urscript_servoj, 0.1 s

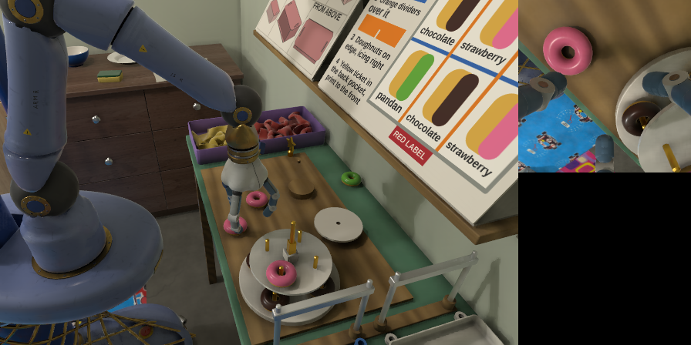R joints -13 11 -1 118 0 50 56, 430 78 95, 2 0 -100, 72 -70 1, 71, tips 0 -43 147, 38 22 147, -37 22 146. Torso joints 417. Base. Camera 515 -483 619, -8 80 -59, 99 10 0
servoj([-0.2351, 0.1900, -0.0249, 2.0590, -0.0016, 0.8759, 0.9815])
rq_move(128)
set_thumb([0.000, -0.043, 0.147])
set_index([0.038, 0.022, 0.147])
set_middle([-0.037, 0.022, 0.146])
set_torso([0.417])
set_base([0.000, 0.000, 0.0000])

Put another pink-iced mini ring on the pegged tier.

servoj([-0.2909, 0.1897, 0.0037, 2.1461, -0.0015, 0.7948, 1.0720])
rq_move(127)
set_thumb([0.000, -0.044, 0.147])
